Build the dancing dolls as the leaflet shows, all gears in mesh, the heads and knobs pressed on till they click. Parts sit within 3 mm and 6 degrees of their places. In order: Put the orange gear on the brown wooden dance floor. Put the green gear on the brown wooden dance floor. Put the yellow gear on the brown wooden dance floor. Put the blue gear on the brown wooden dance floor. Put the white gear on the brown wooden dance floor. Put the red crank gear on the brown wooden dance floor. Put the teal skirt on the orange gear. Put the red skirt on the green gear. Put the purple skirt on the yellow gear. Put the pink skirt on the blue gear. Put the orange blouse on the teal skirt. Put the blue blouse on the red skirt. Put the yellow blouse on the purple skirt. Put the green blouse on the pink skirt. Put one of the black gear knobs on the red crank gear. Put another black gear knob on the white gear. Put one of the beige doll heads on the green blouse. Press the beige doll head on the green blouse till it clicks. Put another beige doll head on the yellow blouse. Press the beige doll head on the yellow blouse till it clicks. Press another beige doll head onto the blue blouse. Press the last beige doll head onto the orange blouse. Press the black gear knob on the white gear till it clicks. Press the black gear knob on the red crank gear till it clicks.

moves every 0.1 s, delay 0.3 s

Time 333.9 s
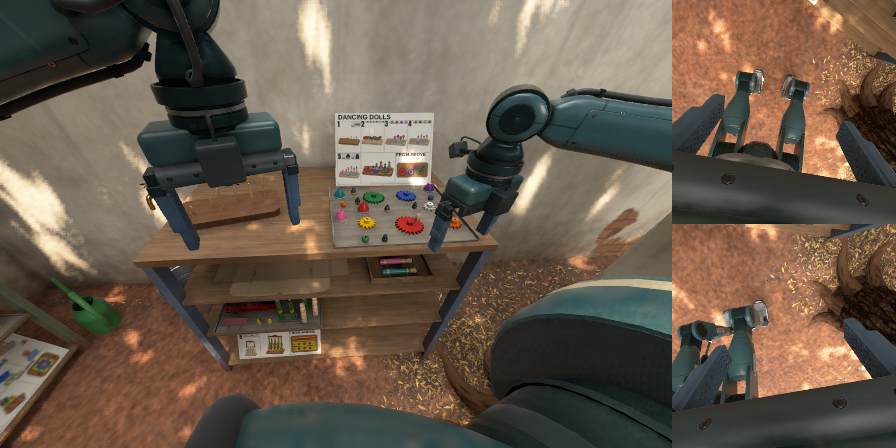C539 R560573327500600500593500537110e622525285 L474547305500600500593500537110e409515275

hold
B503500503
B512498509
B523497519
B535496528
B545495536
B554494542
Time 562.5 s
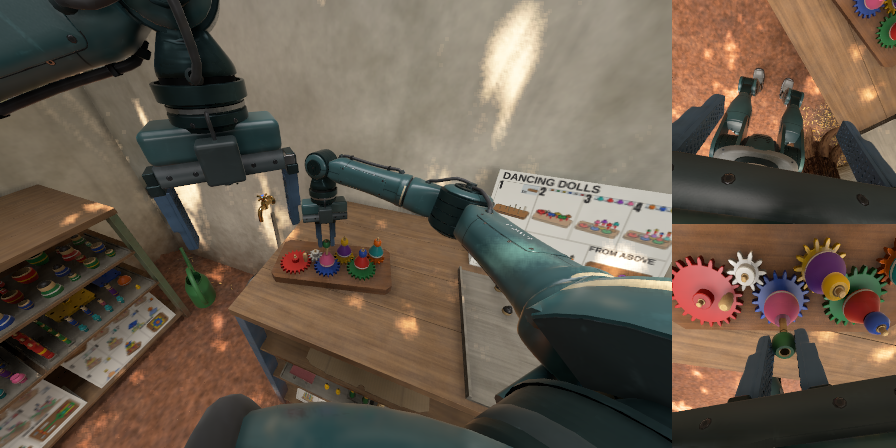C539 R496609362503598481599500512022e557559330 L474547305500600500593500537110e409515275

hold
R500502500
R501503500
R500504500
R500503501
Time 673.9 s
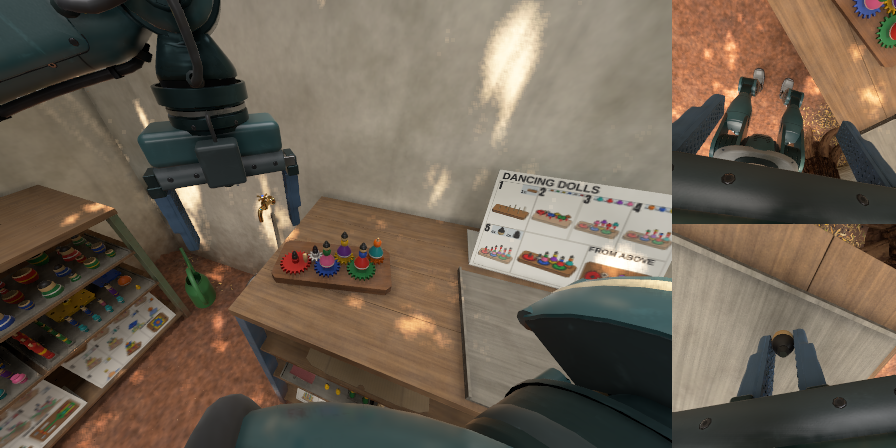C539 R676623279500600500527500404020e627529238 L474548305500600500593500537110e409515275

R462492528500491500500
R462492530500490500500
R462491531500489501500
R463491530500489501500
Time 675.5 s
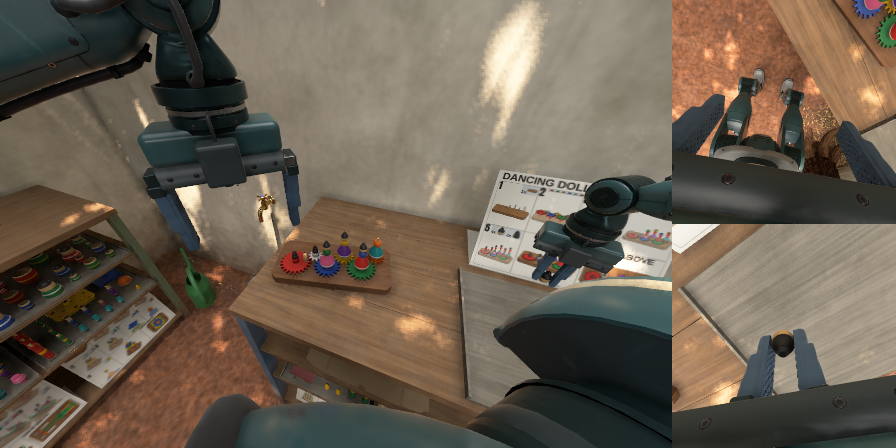C539 R614603330500600499580500440020e627523262 L474548305500600500593500537110e409515275

R456498526500488501500
R457497524500488501500
R456496522500488500500
R455497519500489500500
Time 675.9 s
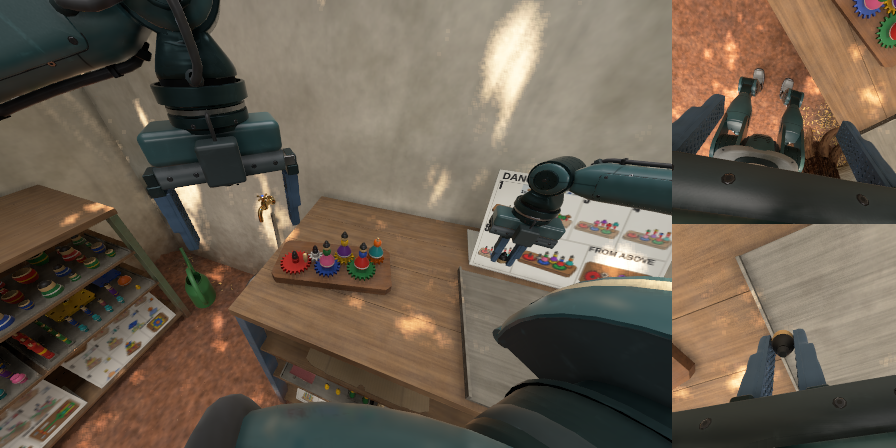C539 R595601341500600499590499456020e626533277 L474547305500600500593500537110e409515275

R454499519501490500500
R453500521501490500500
R453499520500490500500
R454499517500491500500e470520534
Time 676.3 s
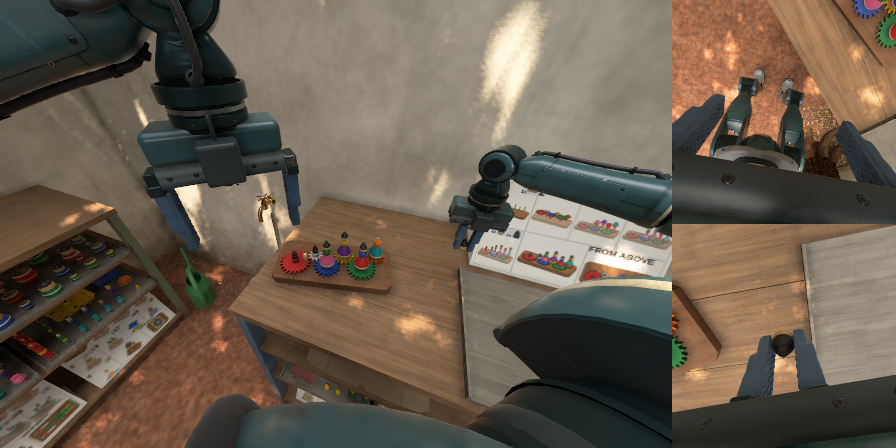C539 R576600351500600499596500472020e620546293 L474547305500600500593500537110e409515275

R455499517500492500500
R456500519500493500500
R460501518500494500500
R465501515501495500500
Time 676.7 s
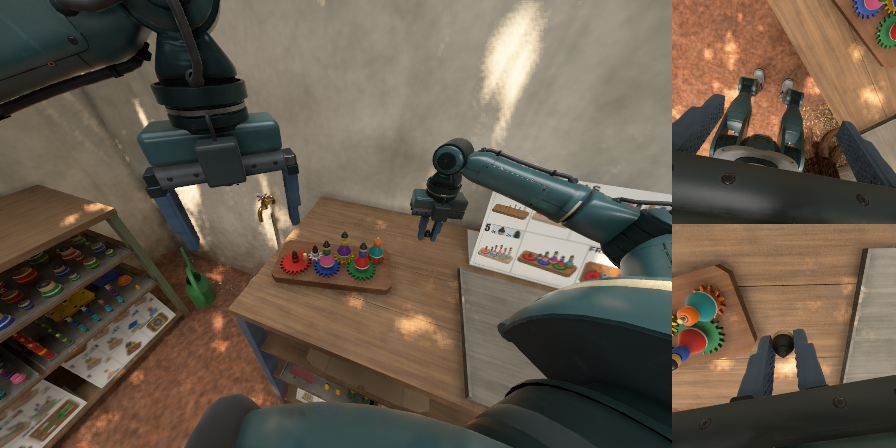C539 R559599358500600499599500484020e610555305 L474547305500600500593500537110e409515274

R470502512501496501500
R476505510
R484510508
R490515505
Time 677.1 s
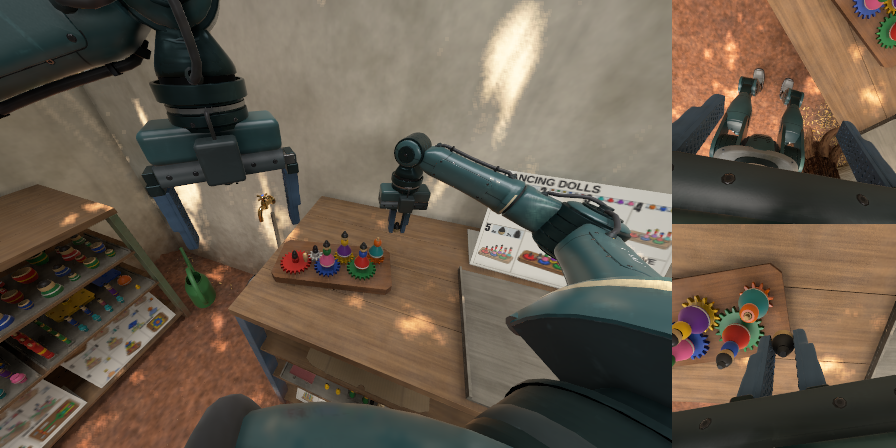C539 R540599367500600499600500494020e593560318 L474547305500600500593500537110e409515274

R496515502
R499512500
R500509500
R500507500
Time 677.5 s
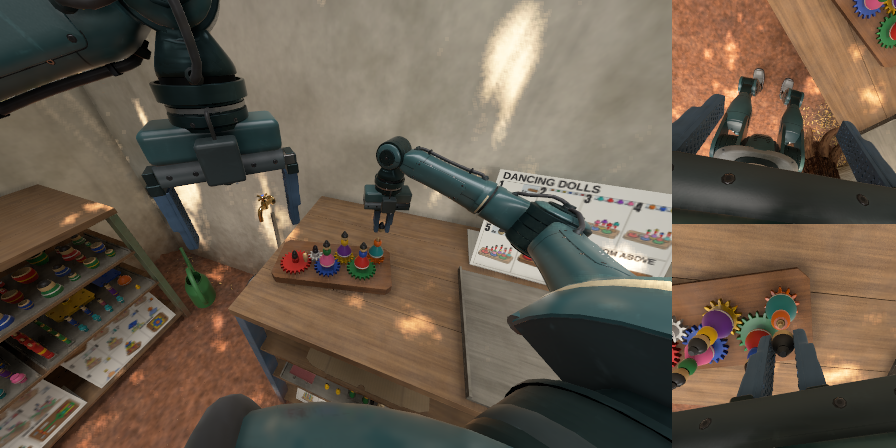C539 R534604370500600499600500495020e589563320 L474547305500600500593500537110e409515275

hold
hold
hold
R500501499
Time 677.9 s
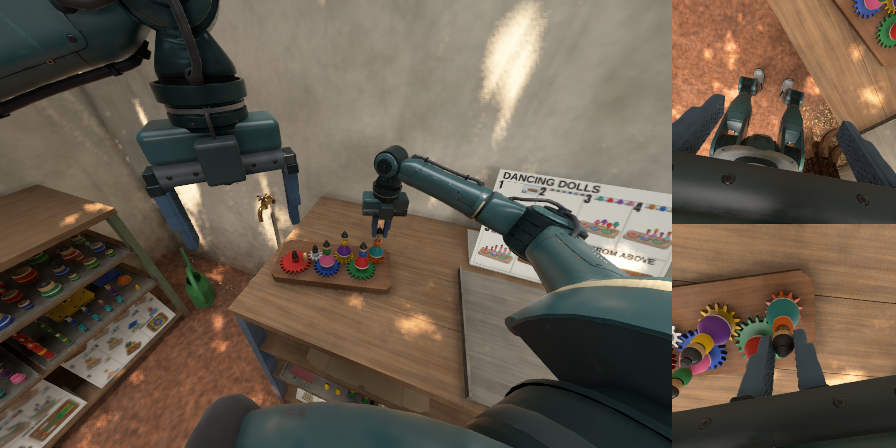C539 R534608370499600499600501495020e589564320 L474547305500600500593500537110e409515275

R500503498
R499504499
R499505500
R499505501
R500505500
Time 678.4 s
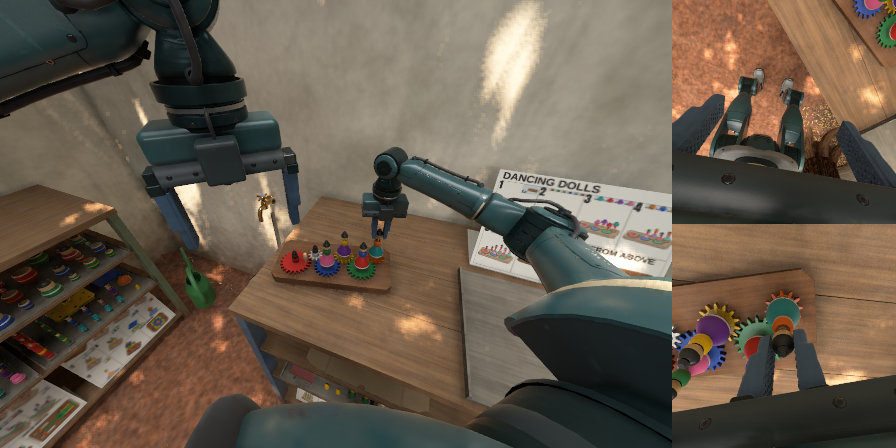C539 R534608369499600499600501495020e589564320 L474547305500600500593500537110e409515275

hold
hold
hold
R500504500
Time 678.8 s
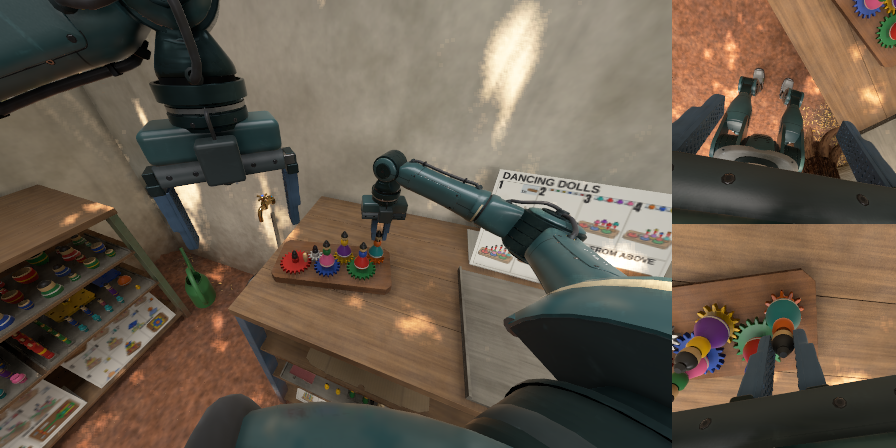C539 R534610370499600500600501495020e589564320 L474547305500600500593500537110e409515275

R500506500
R501507500
R501508500
R500509500
R500509500
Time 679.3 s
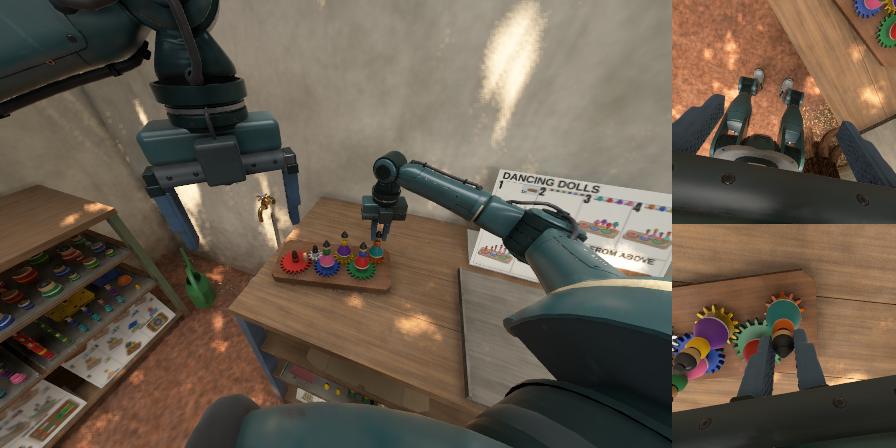C539 R534610370499600500600501495020e589565320 L474547305500600500593500537110e409515275

R500508499
R500509499
hold
hold
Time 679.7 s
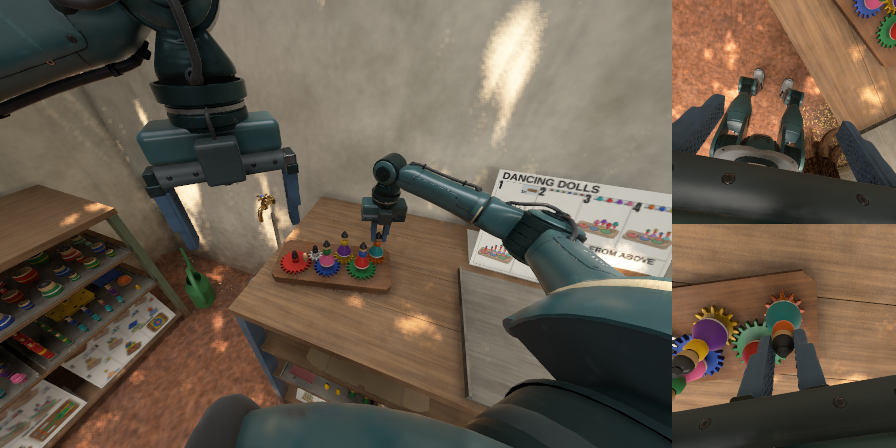C539 R534611370499600500600501495020e589565320 L474547305500600500593500537110e409515275

R500507499
R500505499
R500503499
R500501499
R500499499
R500498499
R499497499
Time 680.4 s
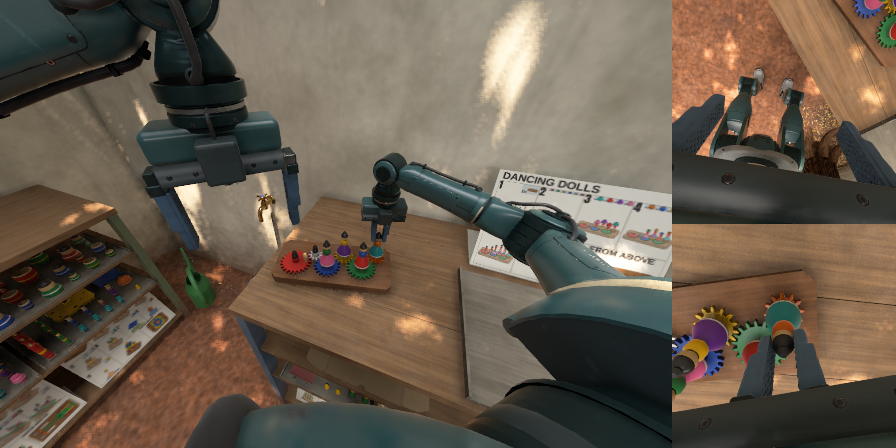C539 R534611369499600500600501495020e589565319 L474547305500600500593500537110e409515275

hold
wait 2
R500497500500499500514
hold
hold
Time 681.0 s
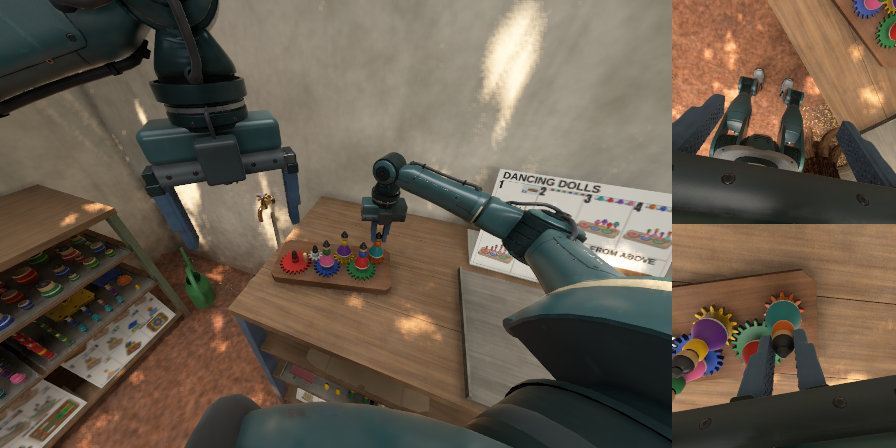C539 R534611369500600499600500495020e589565319 L474547305500600500593500537110e409515274

R500501499
hold
hold
hold
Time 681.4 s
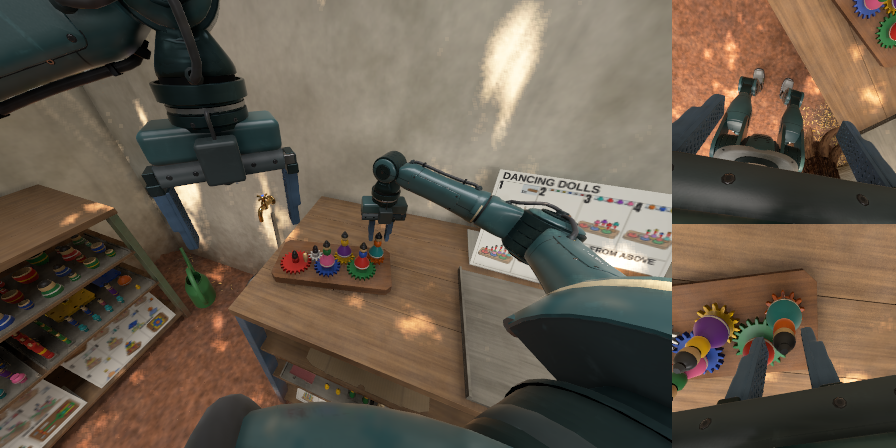C539 R533610369500600499600500496034e589565319 L474547305500600500593500537110e409515275

R500498501
R500494501
R500487501
R500481500
R500477500
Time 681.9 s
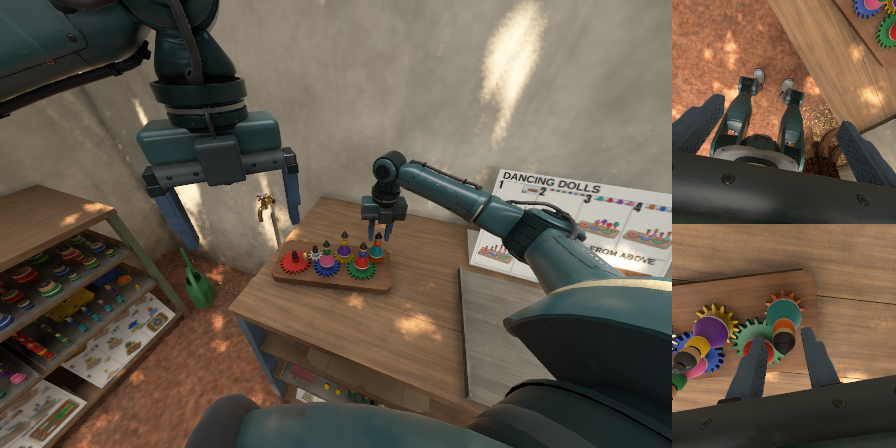C539 R533609369500600499600500496034e589564320 L474547305500600500593500537110e409515275

R497478499
R489483499
R481490500e486494508
R473497502500498500500
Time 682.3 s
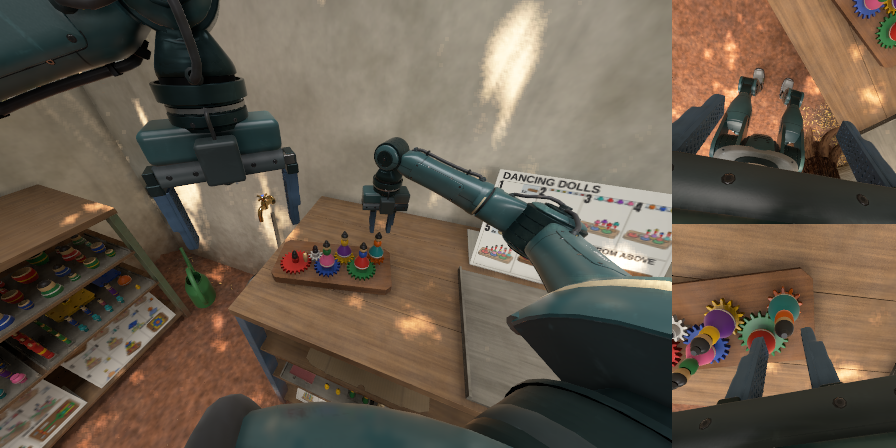C539 R533600369500600499600500496034e588562321 L474547305500600500593500537110e409515275

R467501502500496500500
R459502502500495500500
R454501502500494500500
R453501502501493500500
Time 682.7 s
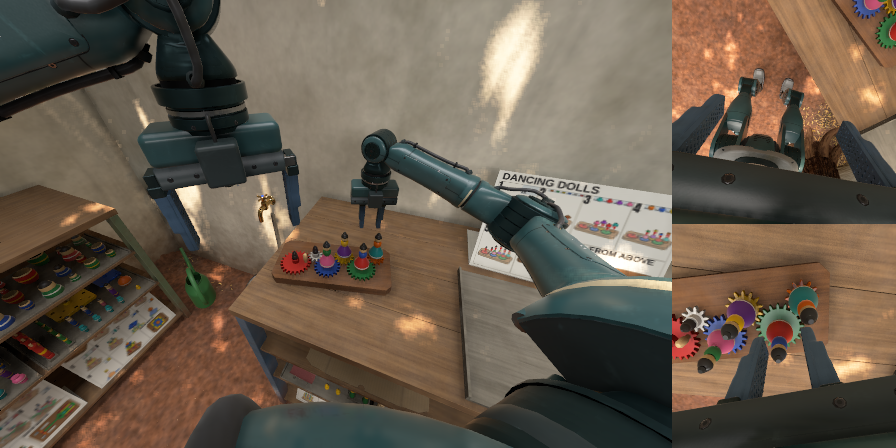C539 R522599370500600499600500499034e580561325 L474548305500600500593500537110e409515275

R455500503501494500500
R460500504501495500500
R463499504500496500500
R470501503500497500500
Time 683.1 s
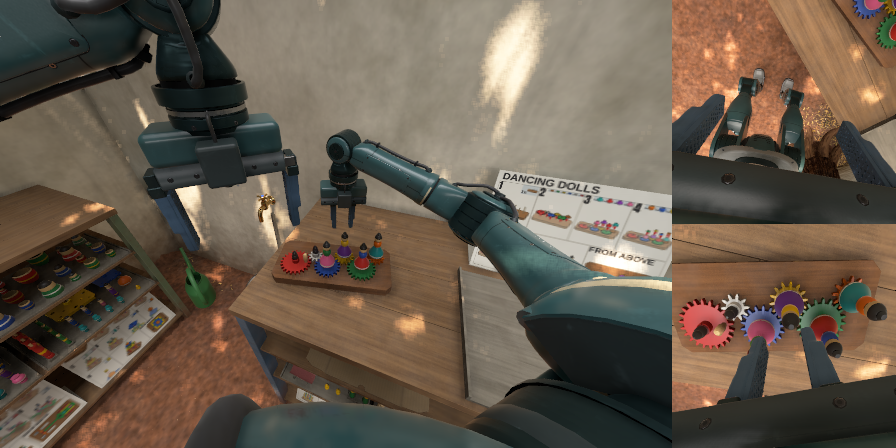C539 R503599371500600499600500507034e563561329 L474548305500600500593500537110e409515275

R476504501
R485511500501499501500
R491517500
R496523500
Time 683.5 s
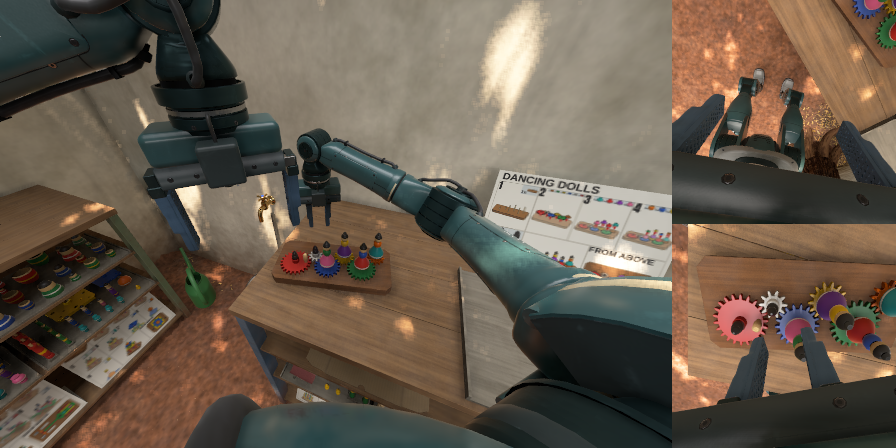C539 R489600372500600499599500512034e549559330 L474548305500600500593500537110e409515275

R499525500
R500525500500500500500
R499525499
R499522499e500506498
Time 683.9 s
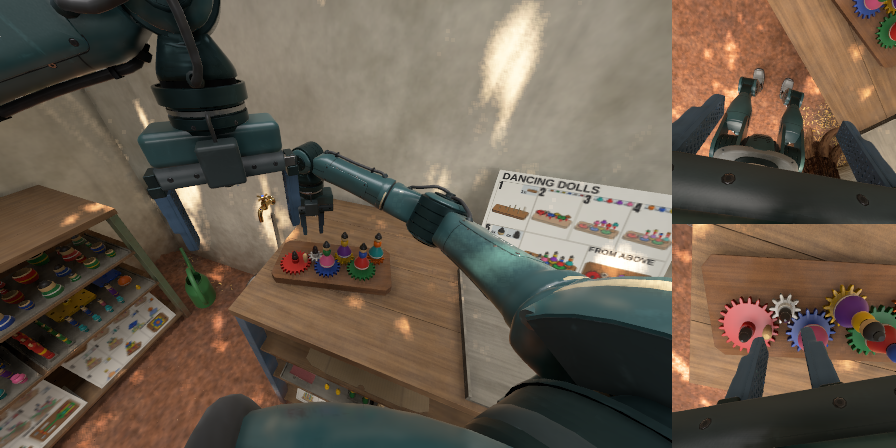C539 R487607372500600500599500513034e548562330 L474548305500600500593500537110e409515275

R500518500
R501514500
R501514499
R501514500
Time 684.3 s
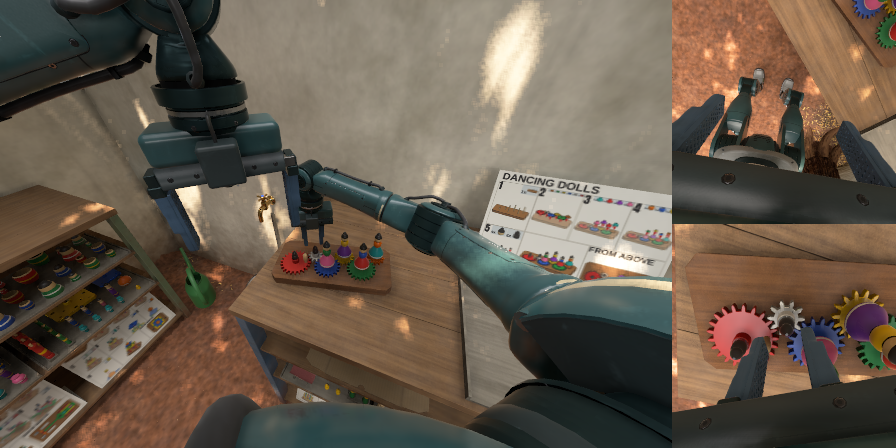C539 R487618372500600500599500513034e547567328 L474548305500600500593500537110e409515275

R501513500
R500510500
R500507501
hold
